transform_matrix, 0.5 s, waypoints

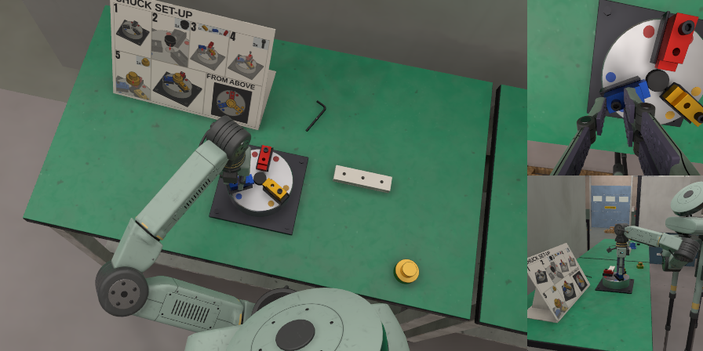R 587 56 969, 0 0 -100, -21 -98 0, 22. Base. Camera 124 72 2256, 34 -7 -94, -16 -99 1
matrix: 0.977 -0.211 -0.001 0.587 -0.211 -0.977 -0.002 0.056 0.000 0.002 -1.000 0.969; gripper: 0.022
base: 0.000 0.000 0.000

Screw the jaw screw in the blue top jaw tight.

matrix: 0.561 0.828 0.001 0.585 0.828 -0.561 -0.001 0.055 0.000 0.001 -1.000 0.969
